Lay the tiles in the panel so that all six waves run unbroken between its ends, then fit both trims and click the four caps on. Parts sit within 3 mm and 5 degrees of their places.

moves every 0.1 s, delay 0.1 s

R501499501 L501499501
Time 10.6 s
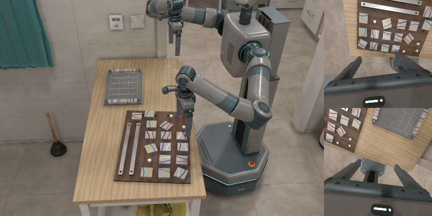C541 R512739658500600500478500597128e486709729 L518759523500600500478500597128e593727505

R501498501 L501497501
R501494501e500497499 L501494501e498496501
R501489502e500491500 L501488501e498490501
R501483502e500485500 L501482502e498484501
R501477502e500480500 L501476502e497480501
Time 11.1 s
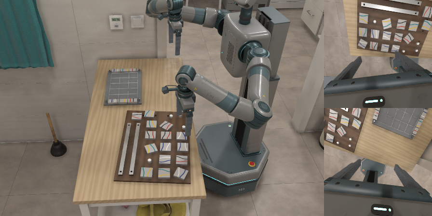C541 R512737658500600500478500597128e486708729 L518758522500600500478500597128e593726505

R501473502e500477499 L501473502e496478501
R501471501e500475499 L501471501e496476501
R501472501e500476499 L501472501e497476501
R501477501e500479499 L501476501e497478501
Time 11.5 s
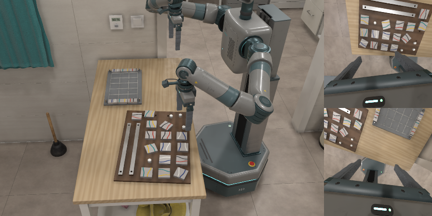C541 R512729658500600500478500597128e486700729 L518749523500600500478500597128e593718505

R501479501e499481499 L501478502e497480501
R501476501e499478499 L501475502e497477501
R501473501e499476500 L500473502e498474501
R501472502e500474500 L501471501e498472501
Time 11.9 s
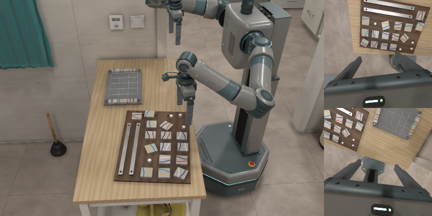C541 R512721658500600500478500597128e486692728 L518741523500600500478500597128e592711505

R501475502e500477500 L501474501e498475500
R501476502e500479500 L501475501e497477500
R501478501e499481499 L501478502e497480501
R501476501e499478499 L501475502e497477501
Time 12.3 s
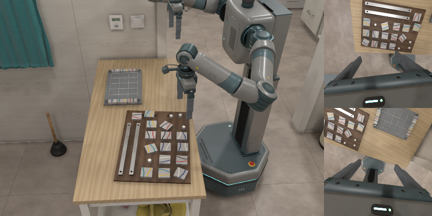C541 R512712658500600500478500597128e486683729 L518732522500600500478500597128e593702505

R501474501e499476499 L501473502e498475500
R501472502e500474500 L501471501e498472500
R501473502e500476500 L501472501e498475501
R501476502e500479500 L501476501e498477501
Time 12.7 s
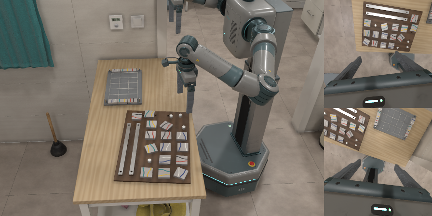C541 R512704658500600500478500597128e486675728 L518724523500600500478500597128e593693505

R501478502e500480499 L501477502e497480501
R501478501e499481499 L501478502e497480501
R501476501e499478499 L501475502e497477501
R501474501e499476499 L501473502e498474500
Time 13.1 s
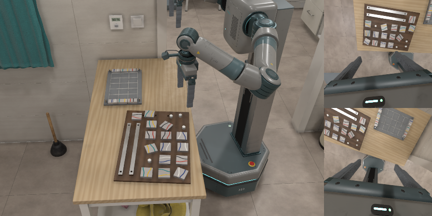C541 R512696658500600500478500597128e486667728 L518716522500600500478500597128e592686505

R502471502e500473500 L501470502e498472500
R502473502e500475500 L501472501e498474501
R501475502e500477500 L501475501e498476501
R501477502e499479500 L501477501e498478501
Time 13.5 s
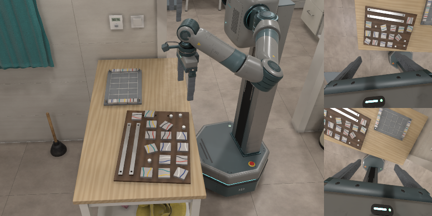C541 R512687658500600500478500597128e486658728 L518707523500600500478500597128e593676505

R500479501e499480500 L501479502e499477500
R501483502e499484500 L501483502e499481500
R501490502e499491500 L501489502e499487500
hold
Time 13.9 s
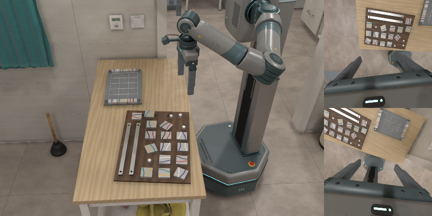C541 R512680658500600500478500597128e486651729 L518700523500600500478500597128e593668505

hold
hold
hold
B501502503
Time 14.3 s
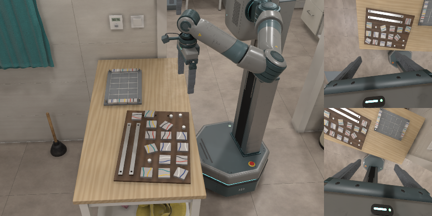C541 R512679658500600500478500597128e486650729 L518699523500600500478500597128e593667505

B505508512
B510517526
B516526540
B520533552
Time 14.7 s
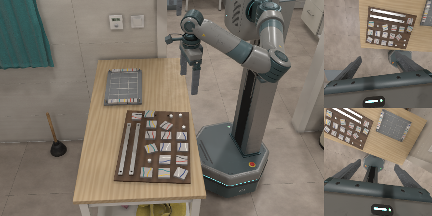C541 R512679652500600499474501597128e482649720 L522698517500600500474501597128e598667500

B524540562
B526546570
B527549574
B527550576
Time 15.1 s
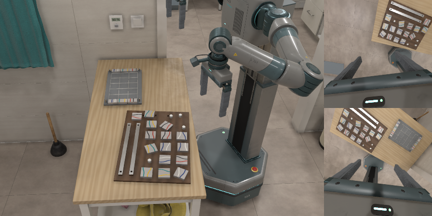C541 R511679613500600500458500591128e471650677 L545699482501600500458500591128e623667481

B527549576
L502497503 B526547573
B524543567
B521537558
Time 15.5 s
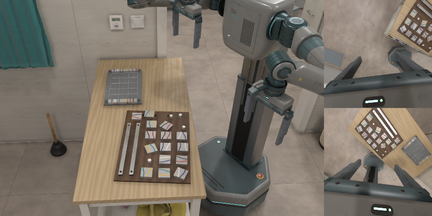C541 R520679573500600500441500581128e468649621 L579699450500600500441500581128e660667463

B518529547
B513521534
B508512520
hold
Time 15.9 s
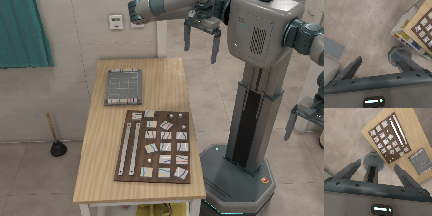C541 R533679541500600501429499570128e472649586 L610699430500600501429499570128e684667456

hold
hold
hold
hold
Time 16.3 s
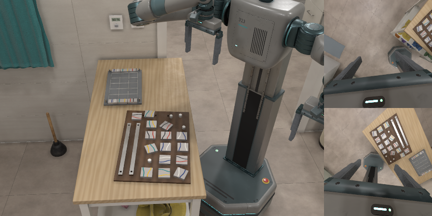C541 R534679539500600500427500569128e473649583 L614698429500600500427500569128e686667455

R503499498
hold
hold
hold
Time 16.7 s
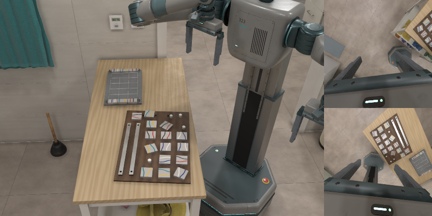C541 R535679537500600501427500569128e473649582 L614699428500600501427500569128e687667455

hold
hold
hold
R500502501500501500500e498500503
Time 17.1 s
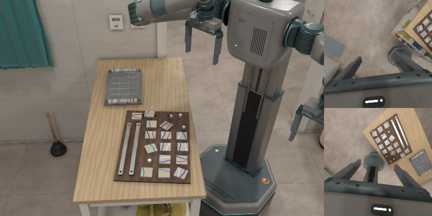C541 R534679538500600500427500569128e473649582 L614699428500600500427500569128e686667455

R498507502500502500460e495498508
R493519503500504500460e490496517
R489531503500507500460e487493524
R485544503500510500467e485493529
